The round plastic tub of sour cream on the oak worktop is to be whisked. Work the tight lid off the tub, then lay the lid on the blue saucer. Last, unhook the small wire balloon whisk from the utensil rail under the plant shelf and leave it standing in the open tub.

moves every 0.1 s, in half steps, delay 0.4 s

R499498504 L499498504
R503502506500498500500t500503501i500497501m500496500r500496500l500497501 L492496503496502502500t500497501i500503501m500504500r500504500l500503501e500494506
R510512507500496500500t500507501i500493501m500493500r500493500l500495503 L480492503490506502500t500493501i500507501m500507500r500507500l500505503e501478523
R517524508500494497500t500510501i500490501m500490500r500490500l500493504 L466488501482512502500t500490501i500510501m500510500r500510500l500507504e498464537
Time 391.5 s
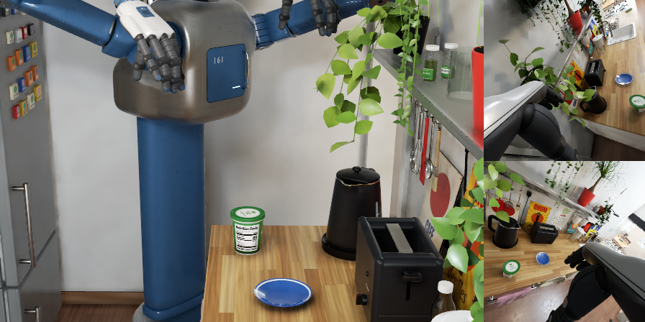C518 R445591688500600500571500429136t521485675i530648677m506649678r482650673l460647646e330540767 L543570780500600500430500571136t521515675i530352677m506351678r482350673l460353646e612548860

R523536508500492497500t500506500i500495500m500495500r500495500 L450488497475516504500t500494500i500505500m500505500r500505500e497456544
R529544510501490496500t500504500i500496500m500495500r500495500l500499501 L436500486469516507500t500496500i500504500m500505500r500505500l500501501e494460536
R533552512503488497500t500505501m500498500l500499501 L427518473468514508500t500495501m500502500l500501501e493486502
R536556509501486496500t500512502i500494501m500496500r500498500 L428540457475510509500t500488502i500506501m500504500e493516461
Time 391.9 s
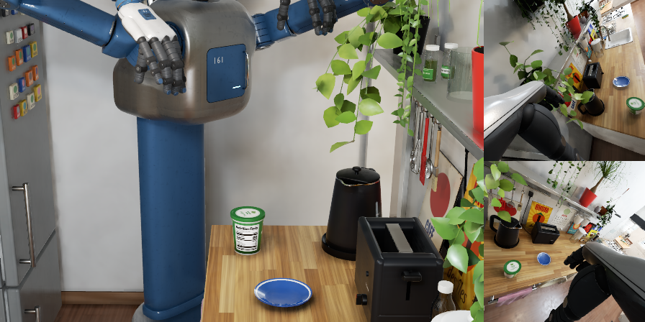C518 R447593688500600500572500431132t521490677i530642678m506644678r482644673l460644648e330540766 L540570780499600496432502573132t521510677i530358678m506356678r482356673l460356648e612546862

R538558506501486496500t500502500i500501500m500499500 L437556447482506510500t500498500i500499500m500501500e491532439
R540556507501486496500t500496499i500501499 L447568445486502512500t500503499i500499499e489540435
R539554512503488497500t500493499i500502499 L457576449489498512500t500507499i500498499e489552430
R537550516501488496500 L465580453490496510500e489566424
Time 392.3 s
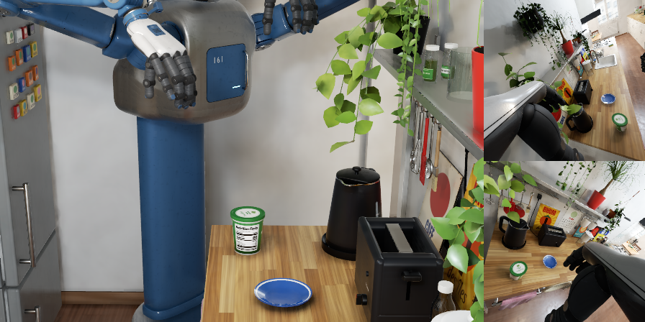C518 R453603690502600502578500437119t521497677i530637678m506638678r482638673l460639650e331545760 L526572774494597476440516578119t521503677i530363678m506362678r482362673l460361650e610538868

R537550516501488496500 L470584456493494510500e488570428
R539552514501488496500 L475590457495492511500e490570438
R539554512500488497500 L479594455495492511500e491572445
R540554513500490497500 L483596457493492513500e494574453
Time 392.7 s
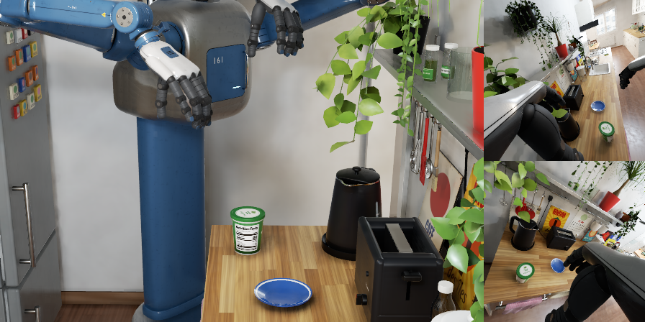C518 R462616691504600504584499445120t521496677i530637678m506637678r482638673l460639650e334552752 L515587760488594468439518577119t521504677i530363678m506363678r482362673l460361650e608545854

R541554514500490497500 L489598459492492514500e499582463
R541552514500490497500 L495598462491492516500e499586472
R541552514499490499500 L496600463491492516500e502592477
R541550514497490497500 L499600463489492517500e504596484
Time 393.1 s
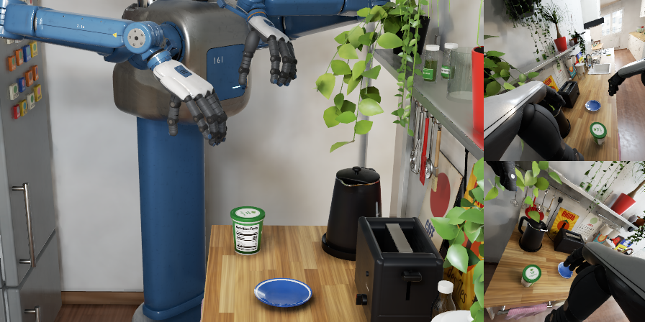C518 R469627693505600505588499452120t521496677i530637678m506637678r482638673l460639650e337561743 L511603751483592465434516574120t521504677i530363678m506363678r482362673l460361650e606558841

R541550514496492499500 L503600465488492519500e505602494
R543550516497492500500e533614462 L505600466486492520500e509612503
R543552518497494500500e540612463 L509602464485492522500e505616510
R544548517496494502500 L510600463484492523500e503616517
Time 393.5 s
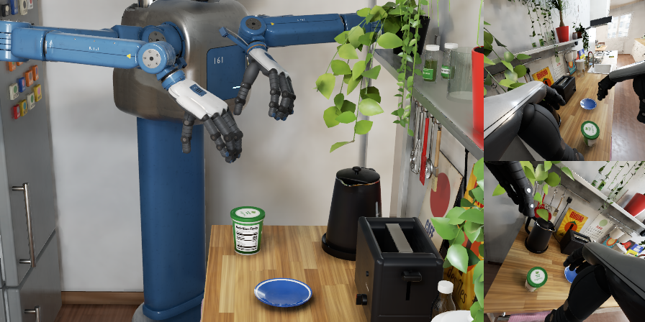C518 R480641695505600506592498460120t521496677i530637678m506637678r482638673l460639650e342574733 L509627740474587458428512569120t521504677i530363678m506363678r482362673l460361650e606575835

R546552518496494502500 L510604466482492525500e502618524
R544548517494494503500 L512600464481492523500e498618528
R544548517494494503500 L514602464482492522500e492618531
R540542516496494504500 L515602467482494519500e485614533
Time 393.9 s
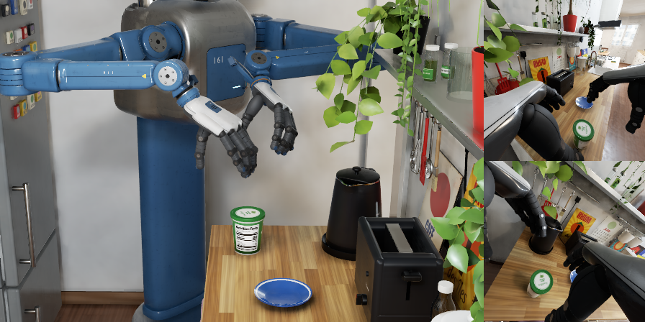C518 R489652698504600505594498465120t521496677i530637678m506637678r482638673l460639650e348595726 L510648730464579449424507564120t521504677i530363678m506363678r482362673l460361650e607597835

R536536514 L513596471484494517500e481602532
R527526512496498502500 L509582478485496513500e480594530
R516518509496498502500 L507558487489496509500e478590532
R509508508 L506534497e481568526
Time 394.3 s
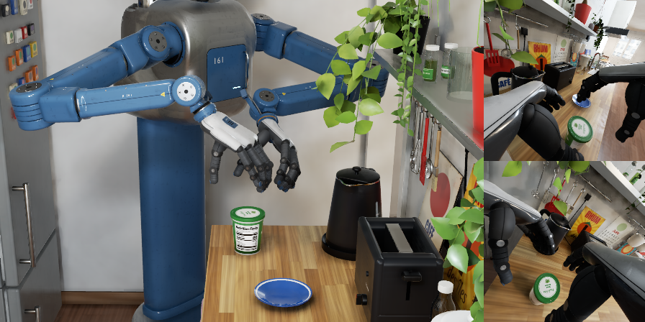C518 R498664700502600502595499470120t521496677i530637678m506637678r482638673l460639650e358616721 L512669721455565439420501560120t521504677i530363678m506363678r482362673l460361650e607621840

R504500504 L504512501e488534513
L500500503497498500500e494512503
L500498503
L500500503
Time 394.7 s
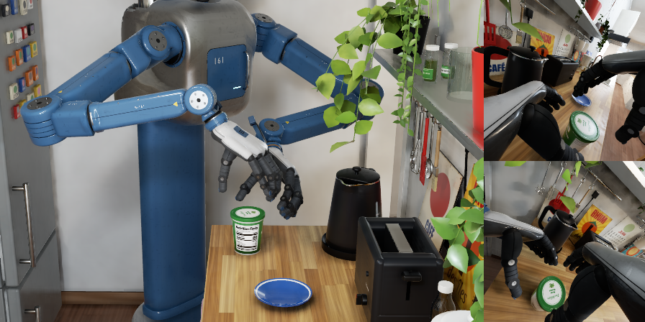C518 R503669702500600500596500471120t521496677i530637678m506637678r482638673l460639650e365626720 L513684716451556433419500559120t521504677i530363678m506363678r482362673l460361650e603640847

hold
hold
R500494506 L500496506
hold
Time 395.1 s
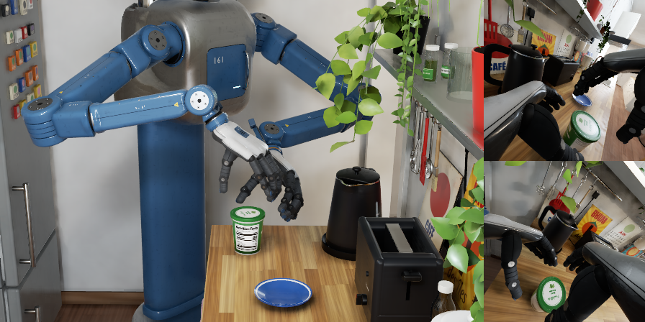C518 R504669702500600500596500471120t521496677i530637678m506637678r482638673l460639650e366627720 L514685716452555432419500558120t521504677i530363678m506363678r482362673l460361650e602644849

hold
hold
R497512503t500501500i500497500m500498500r500498500l500503499 L490508490t500499500i500503500m500502500r500502500l500497499
R497526503t500499500i500499500m500499500r500497500l501500500 L481520477t500496500i500506500m500505500r500505500l501500500
R496536502t500506501i500496501m500498500l501497502 L472528466i500506500m500505500r500505500l501503502
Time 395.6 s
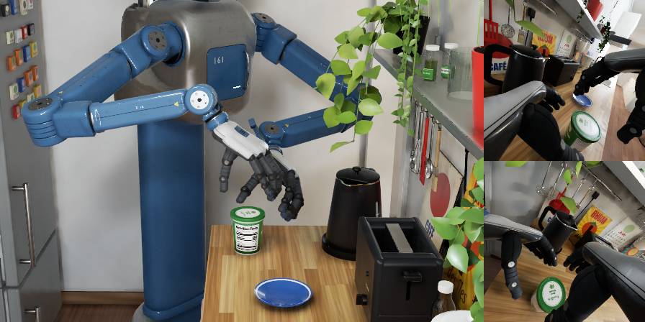C518 R504669702500600500596500471120t521496677i530637678m506637678r482638673l460639650e366627720 L514685716452555432419500558120t521504677i530363678m506363678r482362673l460361650e602644849

R496540502t500501500i500499500l500499500 L469530463t500496500i500505500m500505500r500505500l500505502e451548479
R496540504t500500499i500499500l500499501 L466534463t500496500m500504500r500504500l500504502e447552480
R497538506t500507501i500495500m500497500 L469534466l500501501e450538475
R499532504t500499500i500501500m500499500 L475526471i500502500m500501500l500503501e460520473
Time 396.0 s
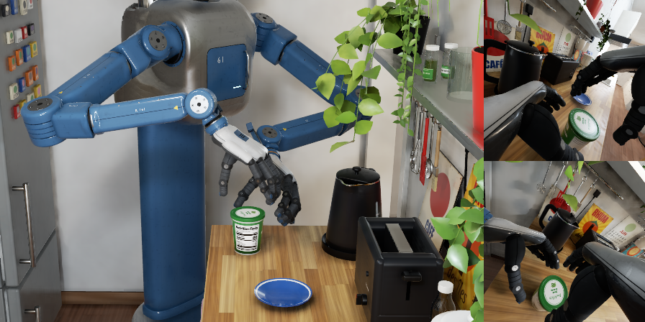C518 R503673702500600500596500471119t521496677i530635678m506636678r482636673l461639650e365627720 L511688712452556432419500558114t522502677i530368678m506366678r482365673l461361650e600646847

R499526504t500501500l500498501 L481518479t500492501i500507501m500502500r500506500l500506502
R499514504t500497499l500499501 L490506490t500499499i501501500m499500500r500500501l500501500
Ri503507499 L491498497t500500499i501499500m500499500r500499500
Ri503509499 L493494502i502497500m500499500
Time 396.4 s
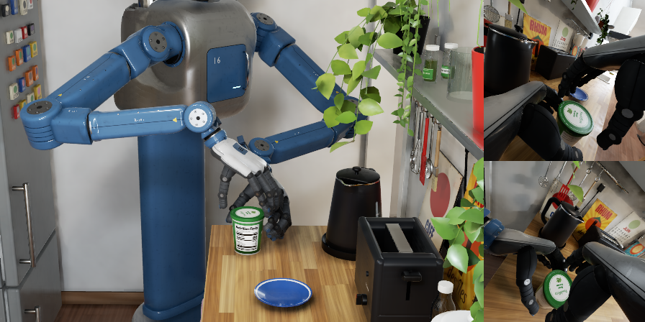C518 R503682702500600500596500471110t521501677i529630678m506634678r482635673l461637651e364629722 L505696703451556433419500558105t522497677i529371678m506371678r482370672l461365652e590655842

Rt500501500i503503499m500498500r500498500l500499500 Lt500499500i502501500m500502500r500501500l499499500
R503498506t500505500i502498500m500495500r500495500l500497501 Lt500494500m500505500r500505500l499503500
Ri502497500r500495500l500495502 Lt500493500i501502500m500505500
Rt500505500i502496500m500495500r500495500l499495501 Lt500494500i501501501m500505500r500504500l499503500
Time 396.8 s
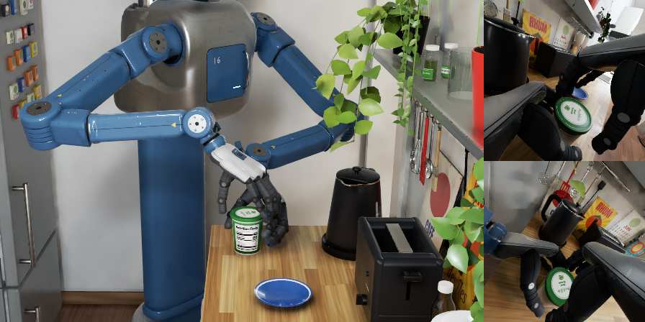C518 R502685702500600500596500470112t521499677i528630678m506634678r482635673l461635652e363630722 L503698701452555432418499557103t522495676i528370677m505371678r482371673l462374655e586657841

Rt500504500i502501500m500495500r500495500l499496501 Lt499495500m500505500r500505500l500504500
Rt500504500m500495500r500495500l499495500 L496494502t499495500m500505500r500505500l500505500
Rt500504500m500495500r500495500l500495500 Lt500495500i501500500m500505500r500505500
Rt500504500m500495500r500495500 Lt500495500m500505500r500505500l500504500
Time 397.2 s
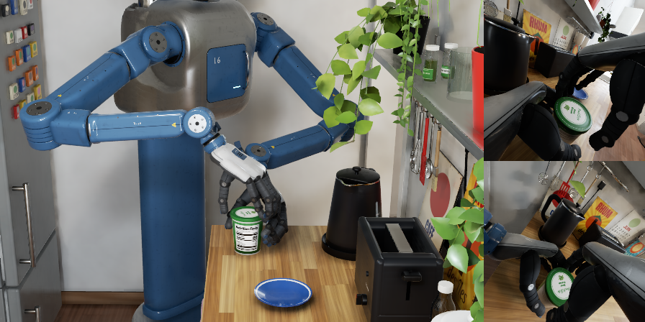C518 R502685702500600500596500470105t521503677i528627678m506630678r482631673l462628654e364630722 L503698701452555432418499557096t522491676i529371677m505375678r482375673l461377655e586657841

Rt500504500m500501500r500495500l500496500 Lt500496500m500505500r500505500l500504500
Rt500504500m500501500r500495500l500496500 Lt500501500m500505500r500505500l500504500
Rt500505500r500495500l500496500 Lm500505500r500505500l500504500
Ri502499500m500498500r500501500l500506500 Lt500496500i501503500m500501500r500498500l500494500
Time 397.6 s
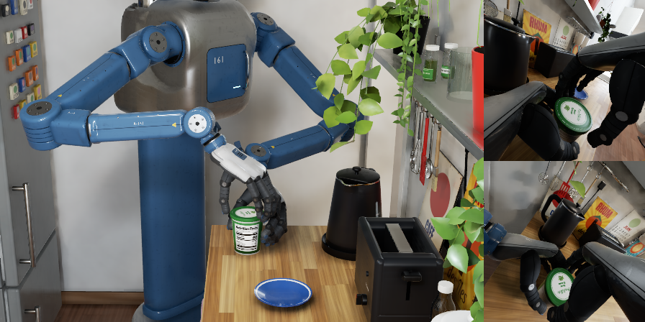C518 R503685702500600500596499471096t522508677i528626678m506624678r482624673l461621655e364630722 L503698701452555432418499557087t521484676i529370678m506382678r482381673l461382655e586657841

Rt500513500i501493500m500495500r500502500 Lt501486499i501508500m500503499
Rt501523499i501488500m500492499 Lt501476498i500513501m500505499
Rt501525498i501488500 Lt502475497i500512501m500508498
Rt502526498i501486500m500491499r500499500l500499500 Lt502474496i501511500m500512498l500501500
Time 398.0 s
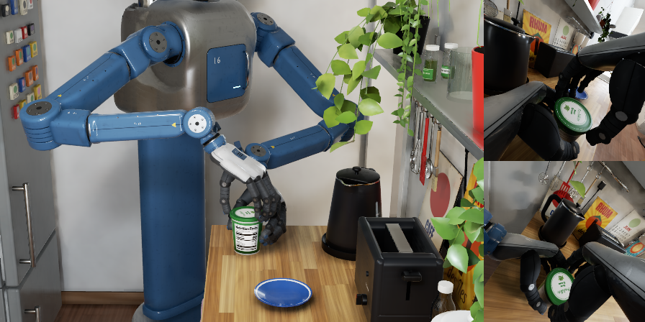C518 R502685702500600500596499471094t521511677i528626678m506625678r483618673l461616655e364630722 L503698701452555432418500557085t521484676i529370678m506386678r482387673l461387655e586657841

Ri501487500r500498500l500498500 Li501508500m500513498r500503500l500503500
Lt501474496l500503500
Li501504501
hold
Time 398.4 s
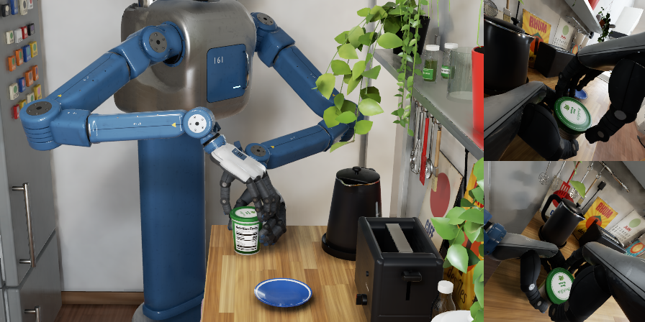C518 R502685702500600500596500471090t521513677i528624678m505624678r482620673l461623655e364630722 L503698701451555432418499558076t521479676i528379678m505385678r482383673l461380655e586657841

R502494507
R502490507
R502488507
R502484507
R500480506
R502478504
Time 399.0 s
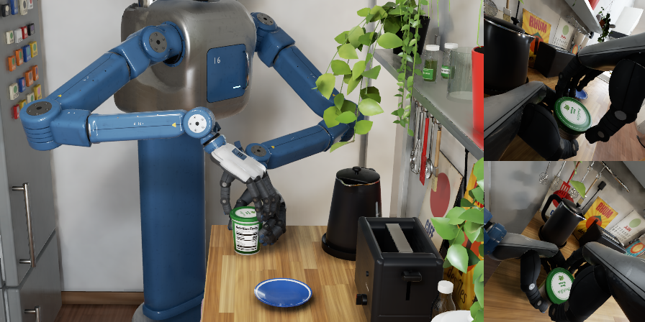C518 R502684702500600500596500471090t521513677i528624678m505624678r483619673l461621655e364630722 L503698701451555432418499558076t521479676i528380678m505385678r482386673l461383655e586657841

R502468504
R502460504 Lt502478497m501516497
R500460503
R500466503t502524498i499485500
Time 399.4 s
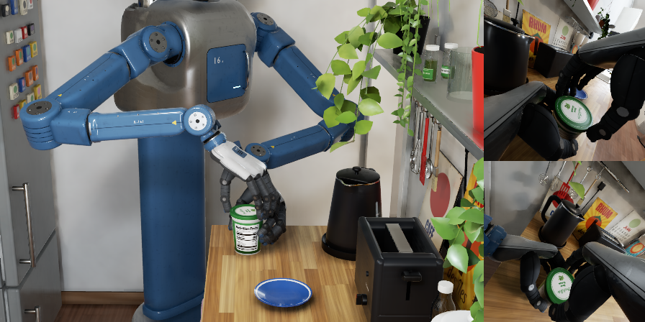C518 R502683702500600500596500471090t521513677i529624678m505624678r483619673l461621655e364629722 L503698701452555432418500558074t521478676i529381678m505384678r482386673l461383655e586657841

R500480503
hold
hold
R507492484497500500500 Lt500483498i500504500m501512498
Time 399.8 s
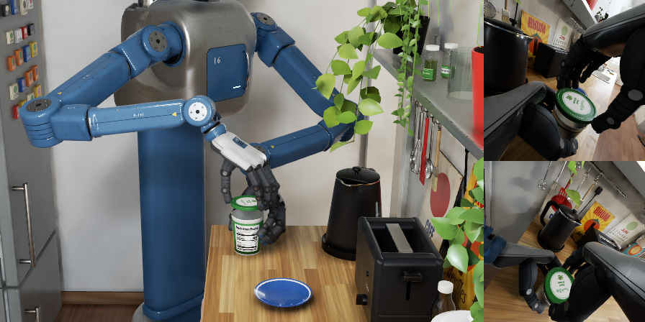C518 R503676702500600500596500471089t521514677i530625678m505623678r483619673l461621655e364627721 L503698701452555432419500558074t521477676i529381679m505383678r482386673l461383655e586657840

R513486463494502500500 Lt500494500i500501500m500504500
R522486441492502500500 Lt500501500i500499500m500499500
R527490424490502502500 Lr500499500l500499500
R530496413487502502500 Li500499500m500499500r500498500l500498500
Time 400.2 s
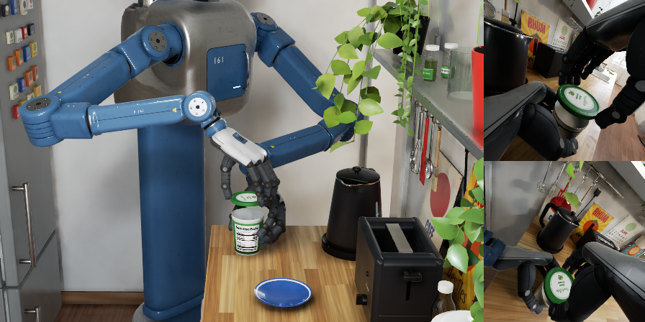C518 R503674702500600500596500471089t521514677i530625678m505623678r483619673l461621655e364627721 L503698701452555432419500558074t521477677i529381679m505383678r482386673l461383655e586657840

R530504410484504502500 Lt501500500i500499500l500498500
R530516413483504503500 Lt501502500i500497500m500497500r500496500l500496500
R528526414485502505500 L502496504t501509500i500493500m500494500r500493500l501497501
R530532416485502505500 L507488512t501516500i500490500m501491500r500490500l501496500
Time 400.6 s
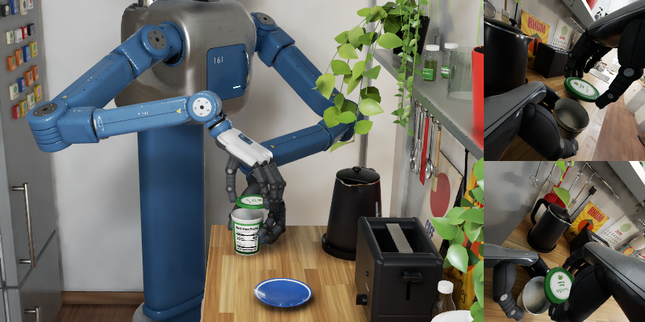C518 R507672689499600495596499470089t522513677i530625678m505623678r483619673l461621655e371631718 L503698701452555432419500558077t521479677i529380679m505381679r482386673l461383655e586657840

R529536417482502505500 L515476525t500515500i501489500m501491500r500489500l501495499
R529538417482502505500 L524462539m501495499l500493498e536480520
R527538418482502505500 L533454547t500503500i501498499l500495499e545472525
R527536421482502505500t503525497i498485499m501492499 L533452547l499496499e545470528
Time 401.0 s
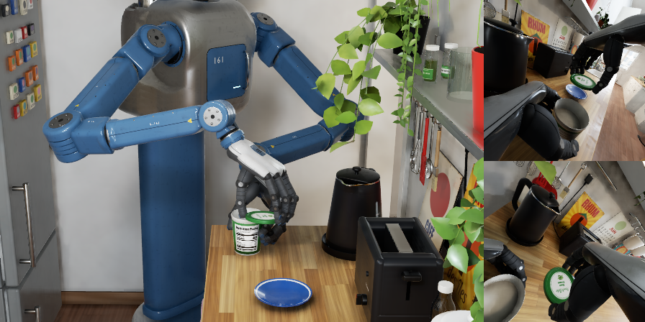C518 R513675669496599486595499469089t522514677i530625678m505623678r483619673l461621655e383637715 L503698701452555432419500558083t521482677i529376679m505378679r482381673l461378656e586657840

R525530430483502503500 L530456544i500502500l499497499e539474528
R518522448486502503500 L522466535i500502500
R513514466 L513478524i500503500
R504506484493500502500t500524498i499484500 L505486513i500503500
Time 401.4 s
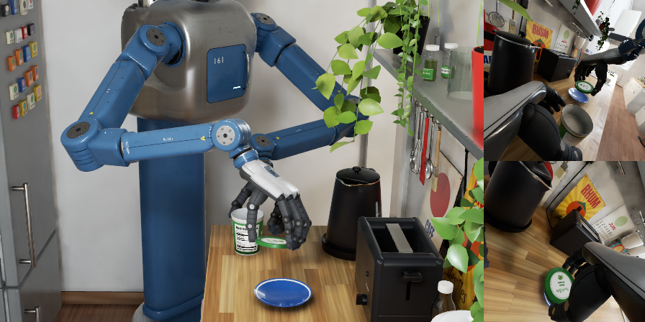C518 R520684650491597477595501468089t522514677i530625678m505623678r483619673l461621655e396642713 L508691708452555432418501558107t521497677i530366678m506370678r482371673l462371654e593653845

R500500497
hold
R500496503497500497500
R500496503
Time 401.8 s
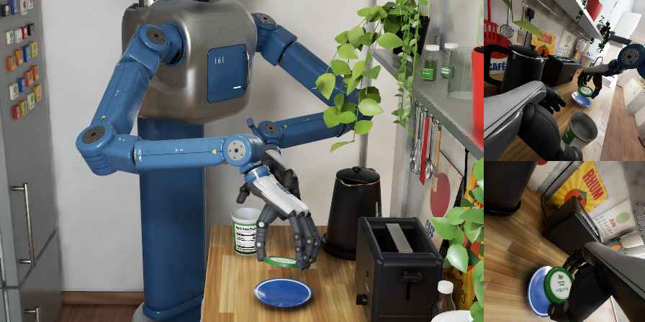C518 R524689637488595470594501466089t523514677i528625678m505623678r483619673l461621655e405644712 L513684715452555432418500558106t522497677i530369678m506370678r482370673l461370654e600650851

hold
hold
Lt500502500i500497500m500499500r500502500
Lt500507501i501491501m501494501r500523496l501509503
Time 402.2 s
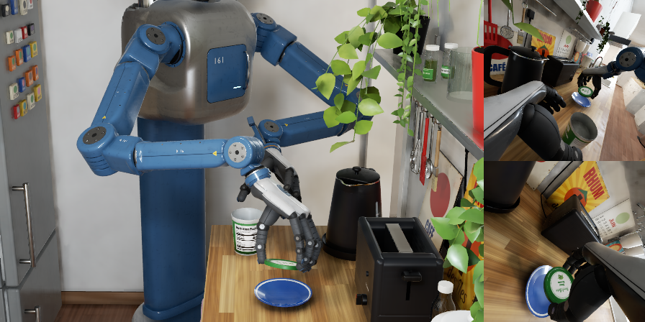C518 R524689636488594468594500467089t523514677i528625678m505623678r483619673l461621655e405644712 L513684715452555432419500558105t522497677i530371678m506370678r482370673l461370654e600649851

Lt500514499i503486500m502487500r501554474l505545498
Rt499524497m502492499 Lt500515498i503489500m503484500r503566441l510574469
Lt500511498i502494499m502487499r503545429l507560437
Li501495499l503526436
Ll499500465
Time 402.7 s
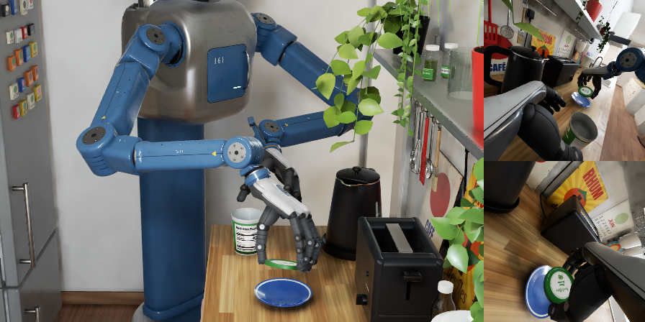C518 R524689636489594468594500467089t523514677i528625678m505623678r483619673l461621655e404644713 L513684715452555432419500558111t522500677i530366678m506369678r482377672l461372654e600649851

Lr500499496l500499491
Lr500500498l501500497
Ll501500497
hold
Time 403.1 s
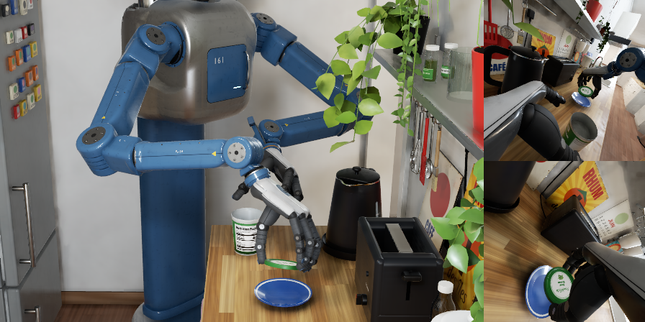C518 R524689636489594468594500467089t521514676i529625678m506623678r483619673l461621655e404644713 L513684716452555432419500558136t521515675i533357679m509352678r485443599l470447598e600649851

hold
hold
hold
hold
hold
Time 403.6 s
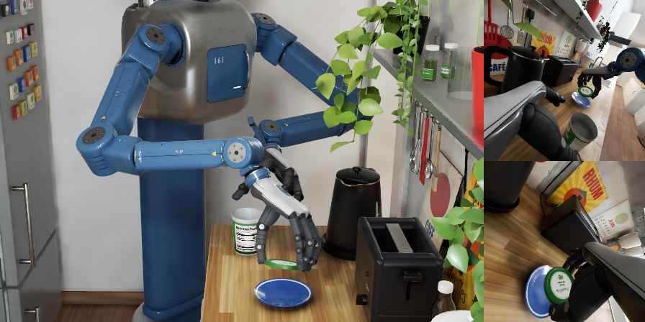C518 R524689636489594468594500467089t522514677i529625678m506623678r483619673l461621655e404644713 L513684715452555432419500558136t521516675i533353678m509351678r486443594l470445585e600649851

hold
hold
hold
hold
hold
Rt502524498
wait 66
R499512501 L512498511497506494500t500495501i500501500m500502500
R499528499 L526500522493512488500t500491501i500504500m500505500e529482530
R501538499 L545500534485518481500t500489501i500507500m500508500e544476552
R501536499 L557500542482524475500t500489500i501506498m500510500e552472568
R500528500 L561502549481524471500t500489500i501504498m500511500e548478575
R499518501 L558500549479520467500t500489500i500505499m500511500e539486575
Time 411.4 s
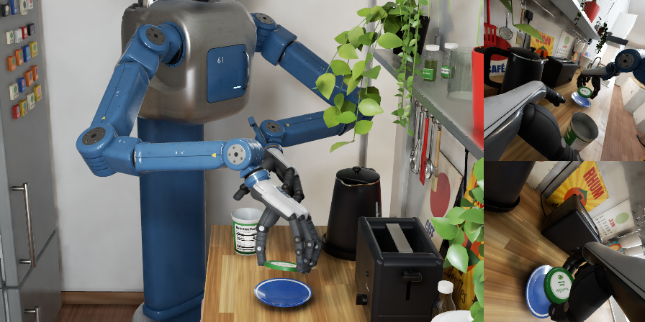C518 R524692635489594468594500467089t522514677i529625678m506623678r483619673l461621655e404645713 L514684717452556433420503560136t522513676i533356679m509352678r486443594l470445585e601649852

R499514504500500500500 L555498549478516465500t500490500i500507500m500511500e529494574
R497514503t500518499i500488501m501493500 L554498548478512463500t500489500i500510500m500511500e523498571
Rt500506500i500496500m500498500 L552498546478508463500t500489500i500511500m500511500e516504567
R500500503t500499500i499500500m500501500 L549498544478504463500t500489500i500511500m500511500e512508563
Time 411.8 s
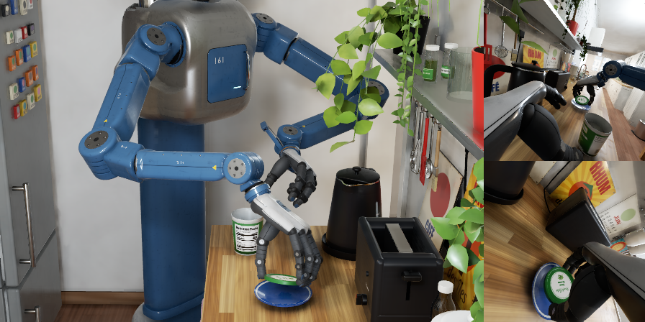C518 R524699634489594468594500467089t522514677i529625678m506623678r483619673l461621655e405647714 L526685725453557433434527570112t522498676i534365678m509365678r486443594l470445585e611644866

Ri499501500r500501500l500501500 L548498542478502463500t500490500i500511500m500511500e508510559
Rm500501500r500502500l500502500 L547498541478498463500t500491500i500510500m500511500e505510554
Rt500499500i500501500m500501500l500502500 L545496540479496461500t500491500i500510500m500511500e502510548
R500494503t500497500i500503500m500503500r500504500l500502500 L542496537479494461500t500492500i500511500m500511500e500508541
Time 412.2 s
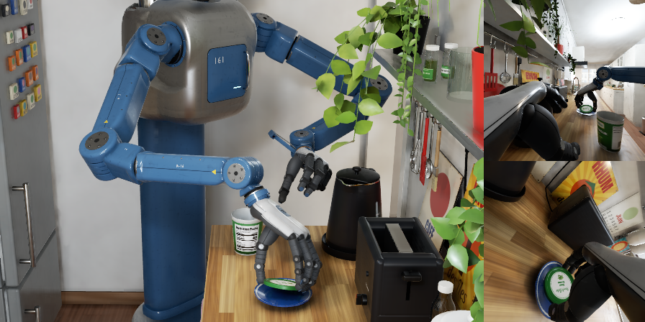C518 R524702634488594468594500467091t522513677i529626678m506624678r483619673l461621655e405648715 L538684735464559427451555568085t522485677i534377678m509379678r486443594l470445585e617642881

R500476503t500492500i501506500m500506500r500508500l500506499 L542494534479492461500t500492500i500511500m500510500e500508533
R500452503t499502500i501498500m500498500r500498500l500498500 L541494533479490461500t500491500i500511500m500510500e498508528
R496430510501500499500t499508500i501492500m500492500r500492500l500493500 L541494530480488462500t500491500i500511500m500511500e498508523
R494416519504500498500t500512500i501488500m500488500r500488500l500488500 L540494527482486461500t500491500i500506500m500505500e498506517
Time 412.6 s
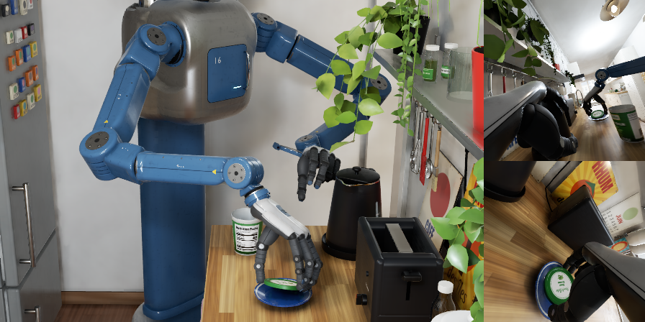C518 R524702635489594468594500467094t522511677i528628678m506625678r482620673l461624655e405648715 L549684742483555418470576558060t522473677i534390678m509393678r486443594l470445585e618643894

R487408532510500498500t500511500i500489500m500489500r500489500l500490500 L539492526483484459500t500497500i500505500m500504500e496508513
R484406546514500497500t500510500i500489500m500489500r500490500l500490500 L538490524483484459500t500497500i500503500e496508510
R482406552515500495500t500509500i500489500m500489500r500489500l500490500 L537492521485482461500t500497499i500503499m500503499r500500499l501500498e496508507
R482408554518502495500t500509500i500489500m500489500r500495500l500496500 L539490517486480462500t499500500i500501500m500501500r501500500l501500499e496510502
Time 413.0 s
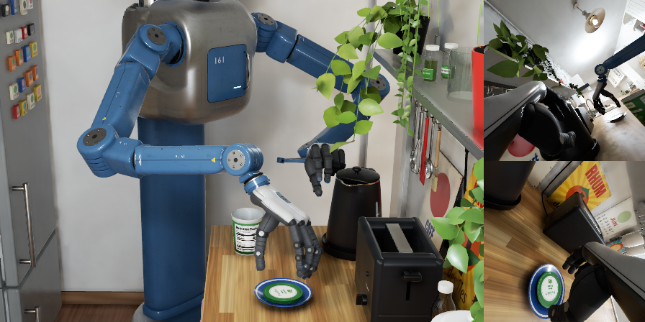C518 R524691636489594468594500467089t521513677i529624678m506623678r482618673l461620655e404646713 L560682748505545411491589545036t522463677i534405678m509407678r486443594l470445585e618644901

R482408554518502495500t500508500i500489500m500495500r500495500l500496500 L537488513486480462500t500497500i500501500m500501500e496508499
R482408554518500495500t500502500i500495500m500495500r500497500l500497500 L537488513487480461500t500491498i499504499m500504499r500499497l500499497e496508496
R481408556518500495500t500503500i500495500m500496500 L536486512490478461500t500499500i499500500m501500500r499500500l500499500e496508496
R481410556518500495500t500503499m500498499 L536488509492478462500t500503501i500499501l500500501e496508493
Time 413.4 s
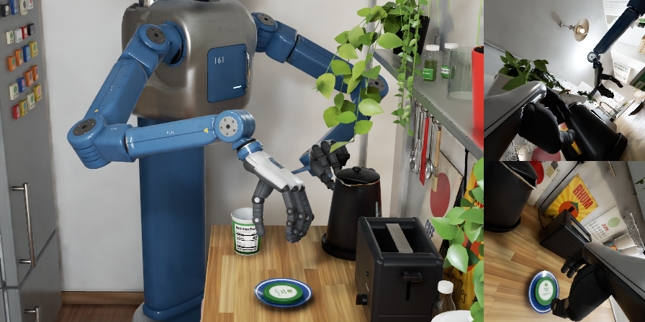C518 R521672645493597477594499467063t521526677i530610678m506608678r482605673l461607655e399639711 L569680753527530409514593535028t522458676i534409677m508409677r486443593l470445585e618645904

R483412553518500495500t501514498i500493499m500496499 L536484506492478462500i501498501m500497501e497506489
R485420549518500495500t500501500i500499500m500499500 L535482503493476463500r500500501e498504487
R487440537514500497500t500505499i500497499m500497500 L535482500495476462500
R491458527510500498500t499494501i500502500m500501500 L534480499497476462500
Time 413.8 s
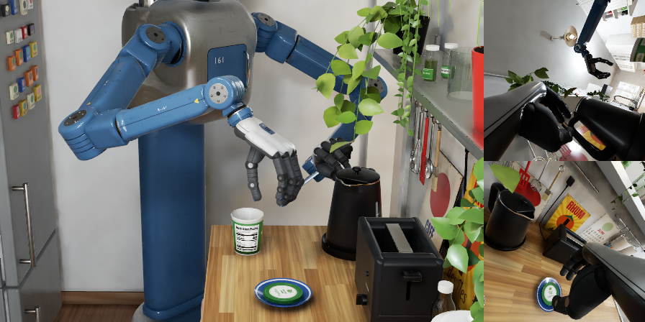C518 R517653658497599488594499466050t521531677i530602678m506601678r483601673l460604655e394633710 L578676755548512413536588532022t522454676i533410677m509411677r486443592l470444583e617647905

R496478516 L535478497499474463500
L535474495499474463500
Ri500501501 L535474492499474463500
L535474492502474463500
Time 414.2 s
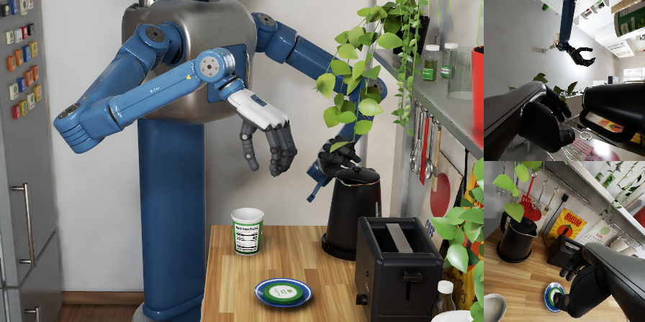C518 R514639667500600498594499466040t522537676i530598677m506599678r483601673l460604655e391628709 L586672756562492422554576536028t522458677i534409678m509409678r486443594l470445585e616648903

L535470489505474466500e505488480
L534466488506474464500
L533464485507474466500
L535464483509472467500
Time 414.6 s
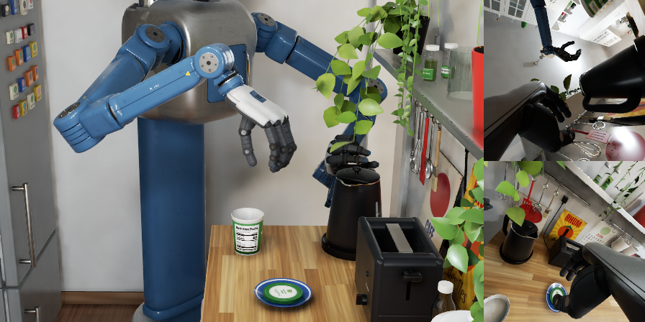C518 R513638668500600500594500466046t521533676i530600678m506600677r483601673l460604655e392627708 L595666755572473436565559547028t522458677i534409678m509409678r486443594l470445585e616648901

L535460481510472469500
L533458479512470470500e506482476
L532452478513470471500
L532450478515470473500
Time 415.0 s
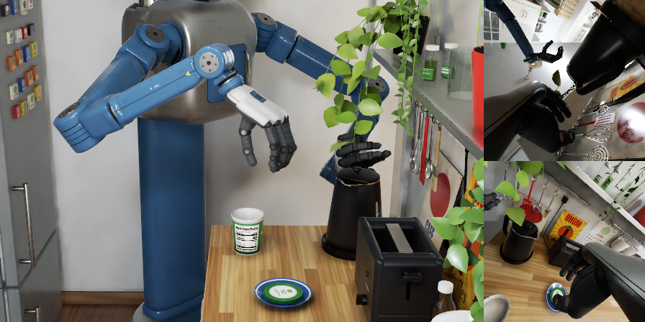C518 R513637668500600500594500466046t521533677i530600678m506600677r483601673l460604655e392627708 L602658752574456449567539563028t522458677i534409678m509409678r486443594l470445585e617646897

L530450476515472475500
L528454479516474480500
L521464484512480487500
L512474490508486491500
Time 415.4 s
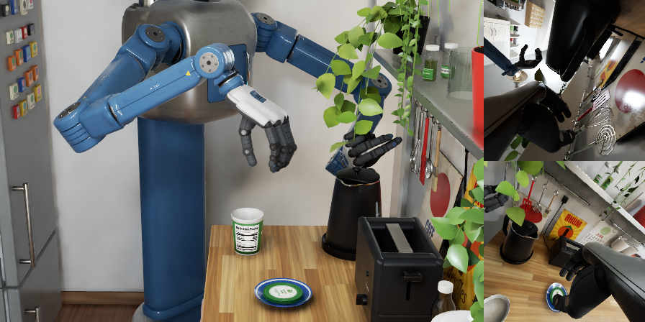C518 R513638668500600500594500466046t521533677i530600678m506600677r483601673l460604655e392627708 L610648747572443461557517580028t522458677i534409678m509409678r486443594l470445585e618642893

hold
hold
L500498506
hold
